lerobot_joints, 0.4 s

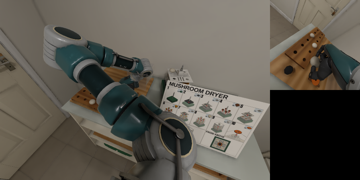R joints 108 15 109 120 -71 -90 -145, 304 -470 133, 0 0 -100, 99 13 0, 22, tips 17 21 106, 17 72 108, 6 45 64, -10 43 57, -21 41 52. Torso joints 739. Base. Head -68 45. Camera 84 -80 613, 26 -65 -71, -93 -37 0
{"j1.pos": 108.5, "j2.pos": 15.0, "j3.pos": 109.2, "j4.pos": 120.3, "j5.pos": -71.1, "j6.pos": -90.0, "j7.pos": -144.8, "grip.pos": 23, "thumb_x.pos": 16.8, "thumb_y.pos": 21.3, "thumb_z.pos": 106.5, "index_x.pos": 17.0, "index_y.pos": 71.8, "index_z.pos": 108.2, "middle_x.pos": 6.1, "middle_y.pos": 44.9, "middle_z.pos": 64.0, "ring_x.pos": -9.9, "ring_y.pos": 42.6, "ring_z.pos": 56.7, "little_x.pos": -21.4, "little_y.pos": 41.2, "little_z.pos": 51.6, "t1.pos": 739.2, "forward.pos": 0.0, "left.pos": 0.0, "turn_left.pos": 0.0, "pan.pos": -68.0, "tilt.pos": 45.0}

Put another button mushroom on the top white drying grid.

{"j1.pos": 113.3, "j2.pos": 22.1, "j3.pos": 95.7, "j4.pos": 115.4, "j5.pos": -77.0, "j6.pos": -93.6, "j7.pos": -135.0, "grip.pos": 7, "thumb_x.pos": 15.8, "thumb_y.pos": 24.2, "thumb_z.pos": 105.6, "index_x.pos": 17.7, "index_y.pos": 66.9, "index_z.pos": 106.5, "middle_x.pos": 6.1, "middle_y.pos": 43.9, "middle_z.pos": 65.3, "ring_x.pos": -9.9, "ring_y.pos": 42.6, "ring_z.pos": 57.6, "little_x.pos": -21.5, "little_y.pos": 41.3, "little_z.pos": 52.5, "t1.pos": 739.3, "forward.pos": 0.0, "left.pos": 0.1, "turn_left.pos": 0.0, "pan.pos": -68.0, "tilt.pos": 45.0}
